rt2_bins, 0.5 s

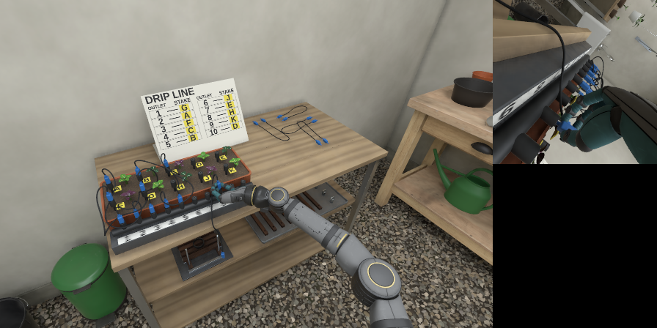R 763 97 935, 98 14 -14, -14 99 0, 7, tips 12 29 104, 24 47 104, 3 49 105. Base. Camera 147 273 1544, 71 -32 -63, -41 -91 0

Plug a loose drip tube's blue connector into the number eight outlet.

0 127 128 124 128 128 128 255 129 129 127 127 127 128 128 128 128 128 128 128
